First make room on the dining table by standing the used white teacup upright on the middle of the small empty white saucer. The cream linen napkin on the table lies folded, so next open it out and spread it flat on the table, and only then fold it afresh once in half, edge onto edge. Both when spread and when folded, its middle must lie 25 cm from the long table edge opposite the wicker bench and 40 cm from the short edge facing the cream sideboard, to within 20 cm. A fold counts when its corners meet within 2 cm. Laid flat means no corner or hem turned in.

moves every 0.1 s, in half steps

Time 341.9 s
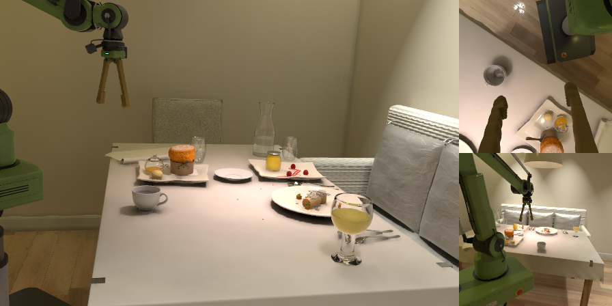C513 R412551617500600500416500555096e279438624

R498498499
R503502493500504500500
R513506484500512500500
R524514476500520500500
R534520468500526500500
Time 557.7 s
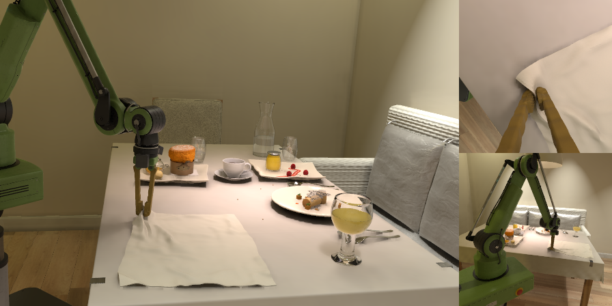C513 R446619565496600501600504491006e366454596

R507468495504500514497
R508470496504500514492
R511470496504500514500
R497506497498500496500
R493520499
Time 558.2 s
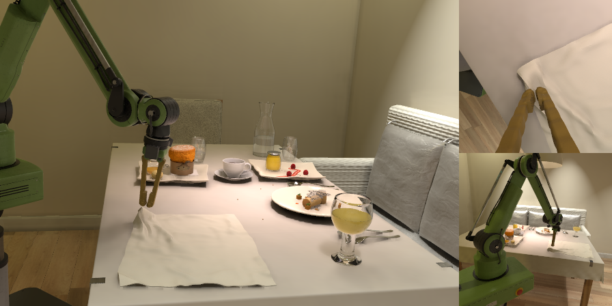C513 R448613565488599503599512491002e366454596

R492508501499500494500
hold
hold
R495500506499498494527
R490500512498496490540
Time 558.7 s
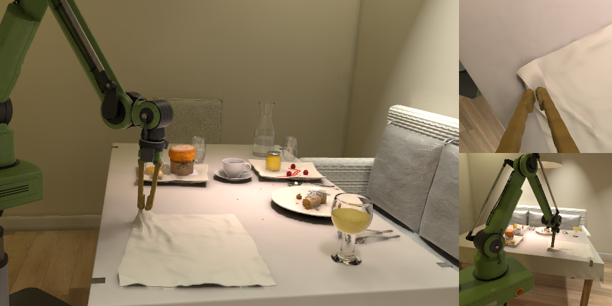C513 R447615566492600502599508491003e365454597

R488498511498496490540
R493500505498496490539
R496502502499494492500
R493504502499494494500
R496510499
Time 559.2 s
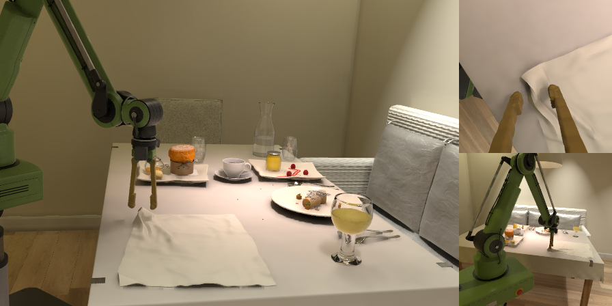C513 R445615568499600500600501496049e362451598

R497514500
R498518499
R498520499
R497520497
R497516500
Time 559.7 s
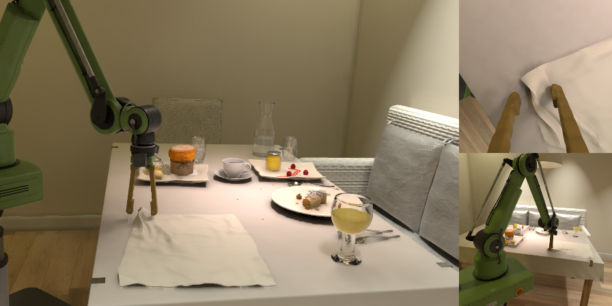C513 R445620568500600500600500496052e365454597

R498512499
R498508499
hold
hold
R500500497
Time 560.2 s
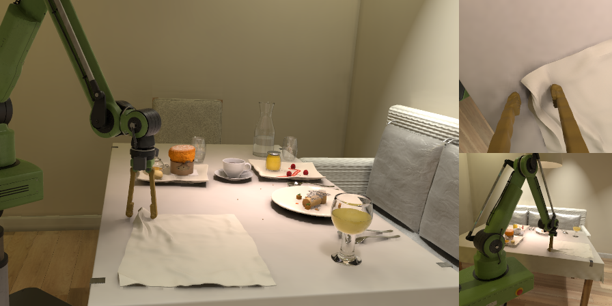C513 R445622568500600500600500496052e367454596

hold
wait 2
R498498499500500500493
R497498497500500500486
hold
R495500496500500500483
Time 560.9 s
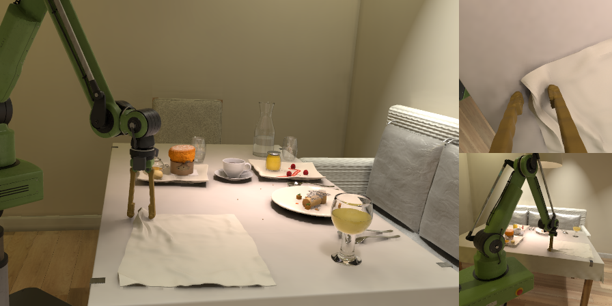C513 R445622568500600500600500496038e367454596

hold
R496500499500500500493
hold
R498500499500500500493
R497500497
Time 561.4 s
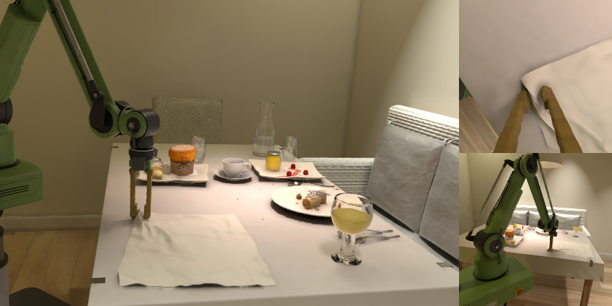C513 R444622568499600500600501496015e366454596

R496500499501500498494
R494498501
R496498499500500500495
R497500497
R495500496
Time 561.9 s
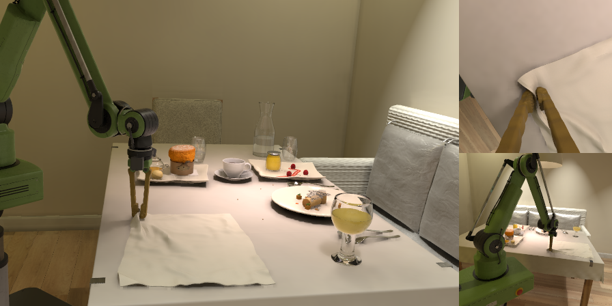C513 R443622568500600500600500496002e366454596

hold
hold
hold
hold
hold
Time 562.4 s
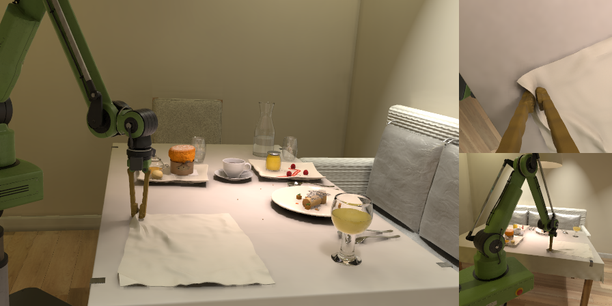C513 R443622568500600500600500496004e366454596

hold
hold
hold
hold
R501492498502500501500
